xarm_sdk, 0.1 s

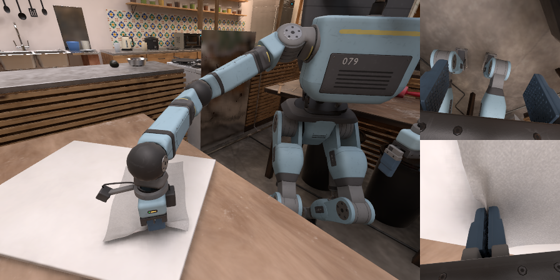R 638 -674 841, 3 1 -100, -95 -31 -3, 3. L 509 -51 946, 0 0 -100, 0 -100 0, 94. Camera 950 -540 1244, -88 -4 -48, -6 100 3
right.set_servo_cartesian([638.3, -674.4, 840.9, -178.4, 0.0, -72.1])
right.set_gripper_position(23)
left.set_servo_cartesian([509.4, -51.2, 945.9, 180.0, 0.1, 0.0])
left.set_gripper_position(850)

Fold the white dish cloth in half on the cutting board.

right.set_servo_cartesian([617.3, -680.7, 857.8, -171.4, 0.1, -73.5])
right.set_gripper_position(27)
left.set_servo_cartesian([508.8, -50.7, 946.7, 180.0, 0.0, 0.1])
